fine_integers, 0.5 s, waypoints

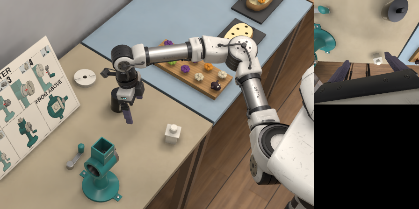R 724 -44 176, -23 -8 -97, 32 -95 0, 103. Base. Camera 182 907 1532, 28 -57 -77, -83 -55 11
72366,-4411,17579,30398,4921,-3785,10261,0,0,0

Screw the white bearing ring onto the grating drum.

75656,-8129,17512,27367,13515,-2521,10561,2,0,0
